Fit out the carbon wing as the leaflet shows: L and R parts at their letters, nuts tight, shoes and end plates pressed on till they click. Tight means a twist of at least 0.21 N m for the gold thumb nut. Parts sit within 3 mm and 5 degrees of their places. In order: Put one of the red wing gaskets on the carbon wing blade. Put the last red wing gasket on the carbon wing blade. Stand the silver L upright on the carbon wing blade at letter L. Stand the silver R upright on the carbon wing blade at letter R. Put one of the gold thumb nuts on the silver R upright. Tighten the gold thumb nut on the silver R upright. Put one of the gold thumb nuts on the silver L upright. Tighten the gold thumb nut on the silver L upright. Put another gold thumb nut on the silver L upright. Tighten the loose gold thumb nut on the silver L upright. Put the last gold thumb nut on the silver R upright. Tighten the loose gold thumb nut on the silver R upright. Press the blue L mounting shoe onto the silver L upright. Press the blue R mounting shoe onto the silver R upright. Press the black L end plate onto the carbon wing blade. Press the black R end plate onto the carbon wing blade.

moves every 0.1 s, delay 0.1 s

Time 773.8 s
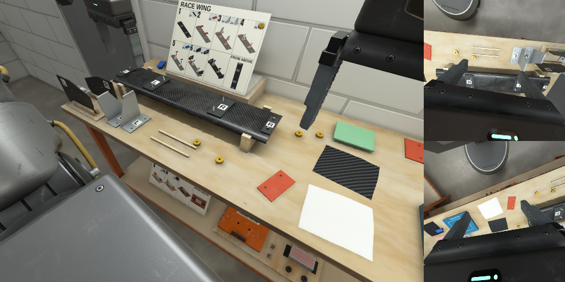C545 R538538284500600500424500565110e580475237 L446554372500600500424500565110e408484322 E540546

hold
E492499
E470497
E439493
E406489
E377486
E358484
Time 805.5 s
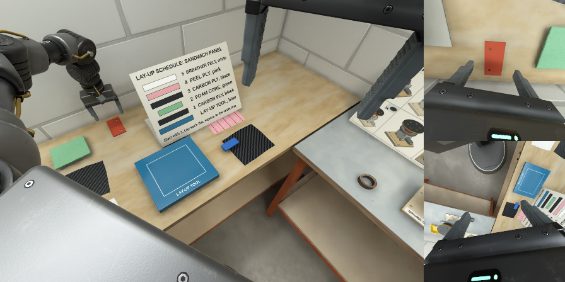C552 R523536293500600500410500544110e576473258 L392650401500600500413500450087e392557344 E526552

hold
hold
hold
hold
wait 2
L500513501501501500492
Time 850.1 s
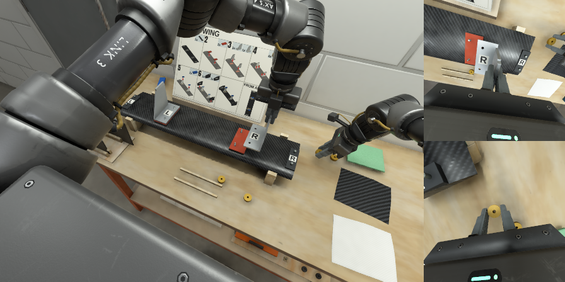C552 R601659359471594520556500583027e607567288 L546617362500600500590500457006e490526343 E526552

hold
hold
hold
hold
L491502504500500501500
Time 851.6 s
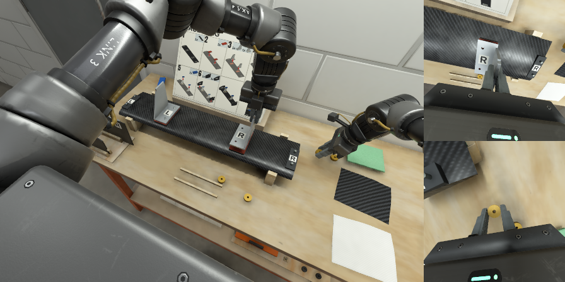C552 R601659359472594520556500583027e607567288 L535623368499600499591500457006e481529348 E526552

hold
hold
L500500500
L500502500501501499500
L500504500
L500504500
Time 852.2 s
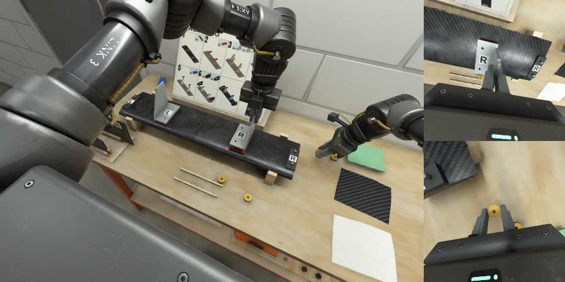C552 R601659359472594520556500583027e607567288 L535624368500600500590500457006e481529349 E526552

L500504500
L500505500
L500505500
L500505500
L500504500
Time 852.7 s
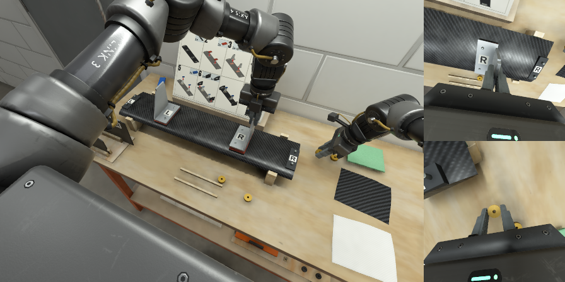C552 R601659359472594520556500583027e607567288 L535627368500600500590500457006e481531349 E526552

L500504500
L500503500
hold
hold
hold
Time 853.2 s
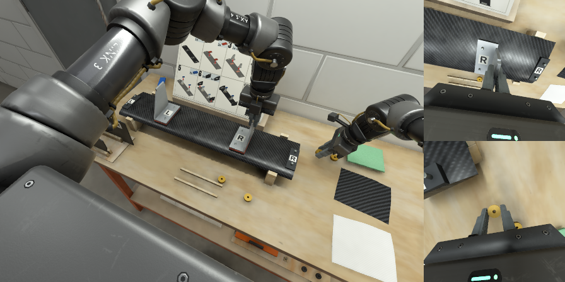C552 R601659359472594520556500583027e607567288 L535628368500600500590500457006e481532349 E526552

L500500500500500500500
hold
hold
hold
L500500501500500500516
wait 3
L500500499
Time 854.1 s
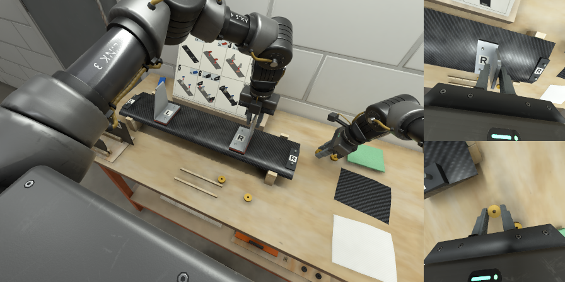C552 R601659359472594520556500583027e607567288 L535628368500600500590500457022e481532349 E526552

hold
L500497499
L500491500
L500483500
L500477500
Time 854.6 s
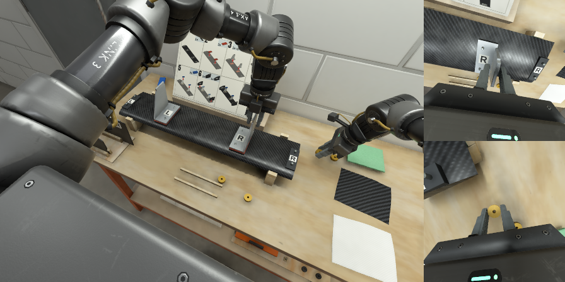C552 R601659359472594520556500583027e607567288 L535625368500600500590500457022e481530349 E526552

L499474499
L500474499
L499477495500502499504
L496484485501507499500
L493490473503513498510
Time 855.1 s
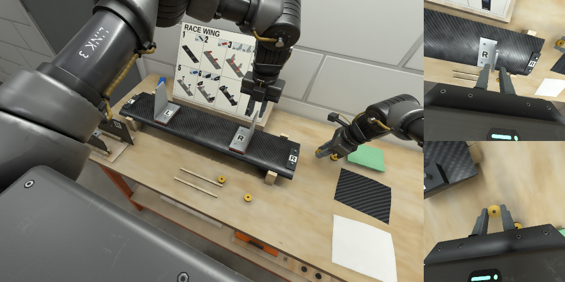C552 R601659359471594520556500583027e607567288 L534614365501600501589500454026e478522348 E526552

L491493461504519496500
L489495456505523495505
L489502455504525495500e482489502
L491512458504525495505
L493523463503524494500
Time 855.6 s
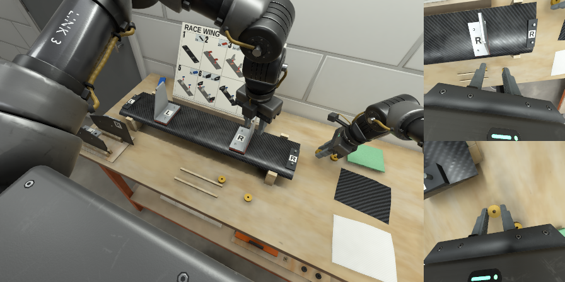C552 R601659359472594520556500583027e607567288 L530614346510599507565499424042e469517349 E526552

L494533466503524493504
L495541470502524493500
L495546472502525493504
L495548473502524493500
L495548473502524493504e498544509
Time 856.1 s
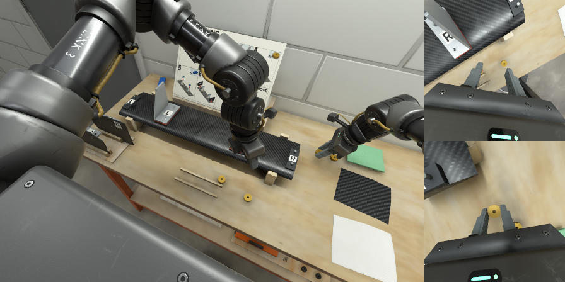C552 R601659359472594520556500583027e607567288 L527634330524597504528497404050e467532354 E526552

L495548472502524493500
L496543475502522493500
L496535480502518494500
L497523487501512496500
L498511493
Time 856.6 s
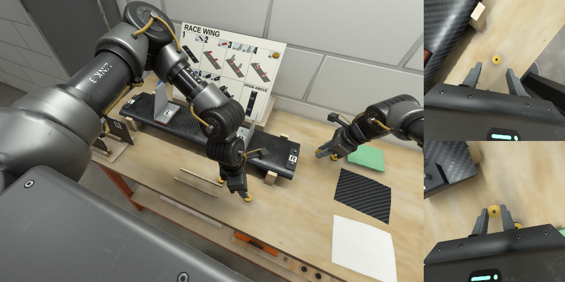C552 R601659359472594520556500583027e607567288 L525653319534594498494499400054e464552357 E526552

L499503498500501499505
hold
L500500500500500500500
L500500500500500500497
hold
hold
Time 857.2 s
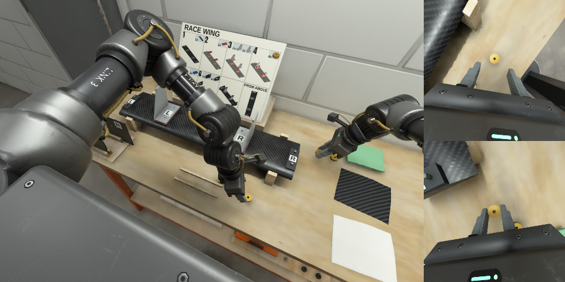C552 R601659359472594520556500583027e607567288 L525654319535594497493500400059e463554357 E526552

hold
hold
L505510499500500500492
L510521499500501501486
L512530499
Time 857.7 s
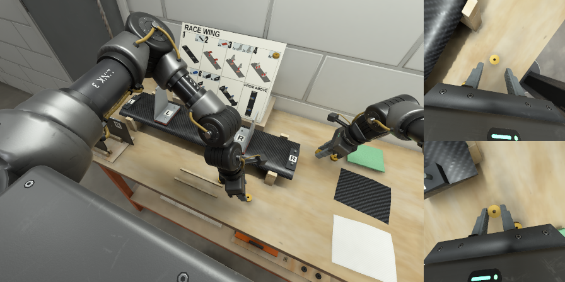C552 R601659359472594520556500583027e607567288 L527658319534594497493499400042e465557357 E526552

L512529500
L509524499
L506517499
L503509499
L501504500
